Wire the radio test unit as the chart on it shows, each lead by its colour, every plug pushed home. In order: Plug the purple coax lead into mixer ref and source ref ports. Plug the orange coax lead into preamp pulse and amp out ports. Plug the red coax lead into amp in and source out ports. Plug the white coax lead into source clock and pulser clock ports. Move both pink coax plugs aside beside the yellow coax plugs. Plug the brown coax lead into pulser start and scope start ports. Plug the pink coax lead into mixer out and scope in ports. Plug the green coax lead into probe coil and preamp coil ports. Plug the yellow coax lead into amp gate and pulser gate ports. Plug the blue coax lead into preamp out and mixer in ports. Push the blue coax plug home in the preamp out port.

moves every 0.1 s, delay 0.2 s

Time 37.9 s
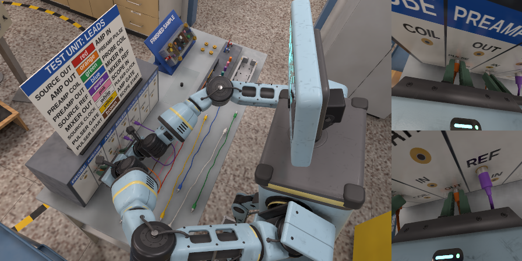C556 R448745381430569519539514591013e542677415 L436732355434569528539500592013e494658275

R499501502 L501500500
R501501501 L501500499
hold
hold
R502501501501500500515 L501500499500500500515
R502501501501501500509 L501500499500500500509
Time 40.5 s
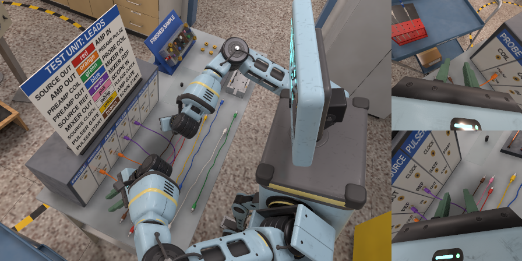C556 R497718412473571565594507532032e551651437 L455712316434569471460500592032e501646261

R529506523501520498500e506490505 L511515484500481500500
R526517518501521497500e500502501 L512525490499481499500
R522525513501521498500e496514501 L512530495500481499500
R519533507500520498500 L512535501500481500500
R517538503500519498500 L514538504500481500500
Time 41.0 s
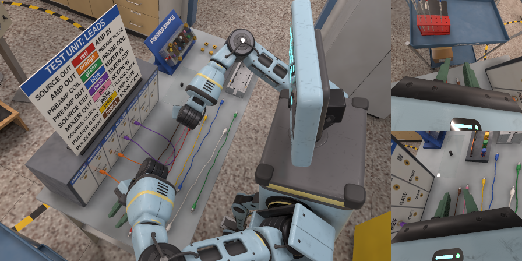C556 R514721425501570571600503495032e555647442 L460720306448569450431501572032e499650264

R514536501501517498500 L515535505500483500500
R511531500501515498500 L514530504500486500500
R508521499500510499500 L510522503500491500500
R505512499500506500500 L505514502500494500500
R503505499500503500500 L502506502
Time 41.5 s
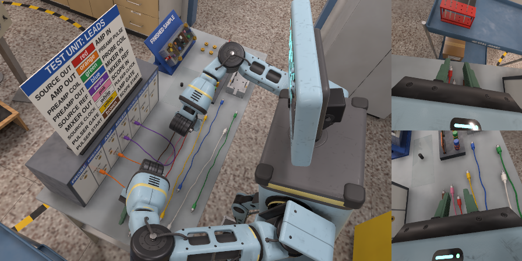C556 R523739427527569567593500463032e551661441 L467738307467569436411501546032e494662275

hold
hold
hold
R498505501500498500495 L501506499
R495512502500497500500 L501514499
R493520502500496500500 L501523499
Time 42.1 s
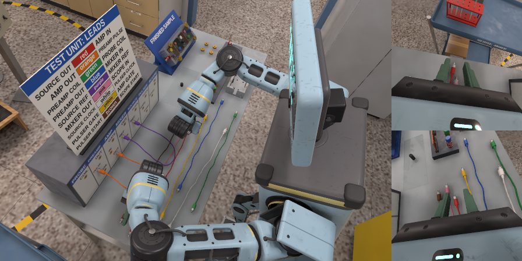C556 R524742427531569565590500457032e550663441 L469742308470569434409501542032e493665277

R493525502500495500500 L500527500e498512508
R496524501500496500500 L500524500
R500519500 L500518500
R501511499 L501511500
R501507499 L501507501
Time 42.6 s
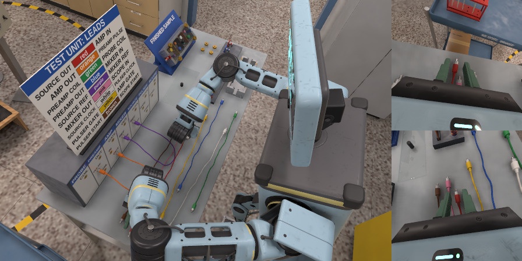C556 R522752428527569567593499464027e549670439 L469753307470569434409501542032e493671280

R500503500 L500503501
R500502500
hold
R500501500499500500473 L500500500500500500468
hold
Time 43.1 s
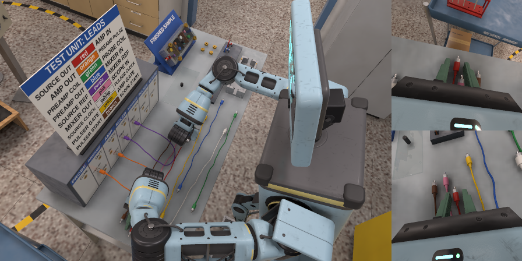C556 R522755428526569568593500464027e548672438 L469756307470569434409501542032e493673281

hold
hold
hold
hold
R500500500500500500500
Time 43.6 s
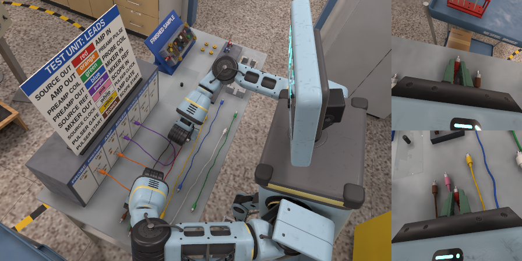C556 R521755428526569567593500464013e548672438 L469756307470569434409501542013e493673281

hold
hold
hold
hold
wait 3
R500500500500500500514
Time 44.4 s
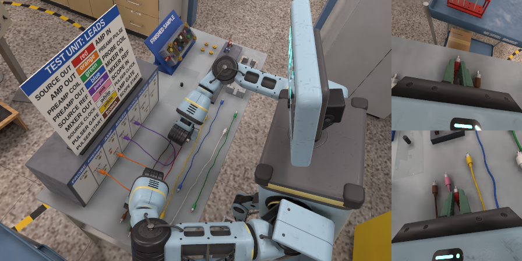C556 R521755428526569567593500464013e549672438 L469756307470569434409501542013e493673281

R500500500500500500509
hold
hold
R500500499
R499500496
R498501493
